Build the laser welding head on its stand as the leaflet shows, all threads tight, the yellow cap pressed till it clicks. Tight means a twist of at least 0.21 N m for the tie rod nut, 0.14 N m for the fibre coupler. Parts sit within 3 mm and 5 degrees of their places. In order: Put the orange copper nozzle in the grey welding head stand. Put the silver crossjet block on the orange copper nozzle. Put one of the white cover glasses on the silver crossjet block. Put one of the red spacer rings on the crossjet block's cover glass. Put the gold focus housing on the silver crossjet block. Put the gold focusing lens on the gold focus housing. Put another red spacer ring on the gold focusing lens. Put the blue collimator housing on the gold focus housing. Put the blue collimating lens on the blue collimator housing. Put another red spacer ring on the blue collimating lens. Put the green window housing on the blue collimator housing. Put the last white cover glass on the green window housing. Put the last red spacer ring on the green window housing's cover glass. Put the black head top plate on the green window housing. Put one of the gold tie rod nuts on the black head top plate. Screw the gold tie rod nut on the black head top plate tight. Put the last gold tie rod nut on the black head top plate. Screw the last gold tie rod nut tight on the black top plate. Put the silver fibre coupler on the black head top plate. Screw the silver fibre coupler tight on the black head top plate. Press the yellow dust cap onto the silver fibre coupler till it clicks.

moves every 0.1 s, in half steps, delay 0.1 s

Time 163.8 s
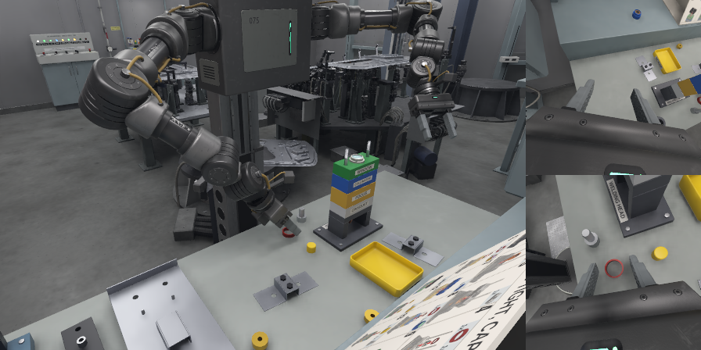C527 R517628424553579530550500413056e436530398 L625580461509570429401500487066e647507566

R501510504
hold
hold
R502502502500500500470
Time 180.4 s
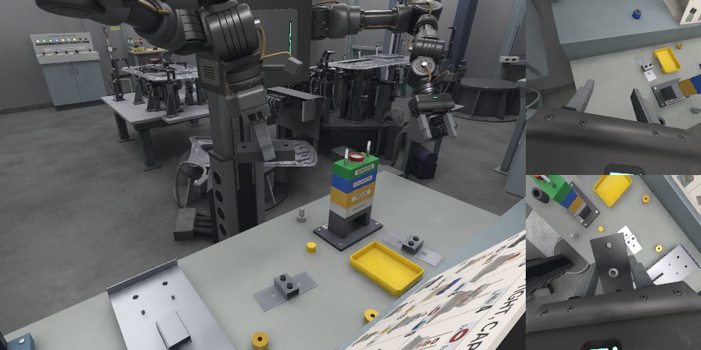C527 R505559393526597503510500400052e430484399 L625580461509570429401500487066e647507566

R604502566500472500500e578492494
R599506563500472500500e575498497
R601508563500472498500e576504501
R601510561500474498500e581506506
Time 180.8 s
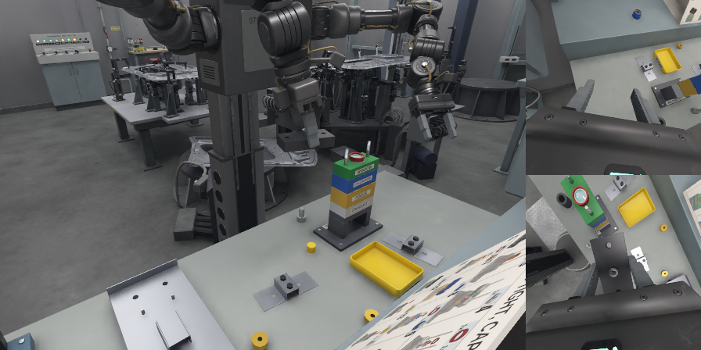C527 R526559406524597508530500405052e452481398 L626580461509570429401500487066e647507566

R599512561500474500500e577506508
R595512562500474500500e576508513
R590512559500476500500e566510515
R578514551500480498500e554510515
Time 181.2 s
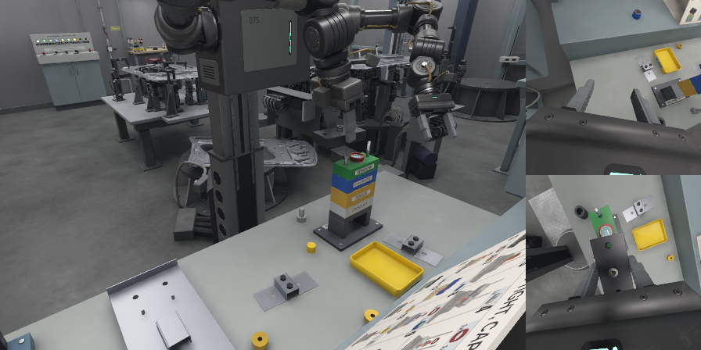C527 R546562419522597513548500412052e475481402 L625580461509570429401500487066e647507566

R552520534500486498500
R528524519500492500500
R511518506
R502508502
